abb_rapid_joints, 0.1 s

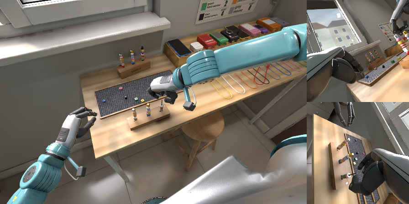R joints 103 69 -113 134 43 -50 44, 443 -227 89, 8 -11 -99, 81 59 -1, 11, tips 18 28 106, 17 65 108, 6 43 74. L joints 23 29 -43 102 -35 1 75, 519 21 55, 50 -64 -59, -54 30 -78, 2, tips 15 -38 124, 21 -55 125, 4 -56 125. Torso joints 227. Base. Camera 167 -36 522, 52 -29 -80, -49 -87 0
T_ROB_R: MoveAbsJ [102.7,69.1,-112.5,134.4,42.9,-49.7,44.4], vmax, fine, tool0;
T_ROB_R: g_MoveTo 10.8;
T_ROB_R: Set_thumb [17.5,28.4,106.5];
T_ROB_R: Set_index [17.4,65.1,107.8];
T_ROB_R: Set_middle [6.0,43.4,73.8];
T_ROB_L: MoveAbsJ [22.7,29.0,-43.2,102.0,-34.7,0.6,74.7], vmax, fine, tool0;
T_ROB_L: g_MoveTo 2.4;
T_ROB_L: Set_thumb [14.8,-38.1,124.2];
T_ROB_L: Set_index [21.0,-55.3,125.3];
T_ROB_L: Set_middle [4.2,-55.6,125.4];
Set_torso [226.9];
Set_base [0.0,0.0,0.0];

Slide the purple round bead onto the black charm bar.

T_ROB_R: MoveAbsJ [105.2,70.1,-112.4,132.3,49.8,-47.1,36.9], vmax, fine, tool0;
T_ROB_R: g_MoveTo 10.2;
T_ROB_R: Set_thumb [17.5,29.3,106.5];
T_ROB_R: Set_index [17.3,64.9,107.6];
T_ROB_R: Set_middle [6.0,43.6,74.0];
T_ROB_L: MoveAbsJ [22.7,28.9,-43.2,101.9,-34.7,0.5,74.7], vmax, fine, tool0;
T_ROB_L: g_MoveTo 2.3;
T_ROB_L: Set_thumb [14.6,-38.5,124.3];
T_ROB_L: Set_index [21.0,-55.5,125.4];
T_ROB_L: Set_middle [4.3,-55.9,124.9];
Set_base [0.1,-0.2,0.0];
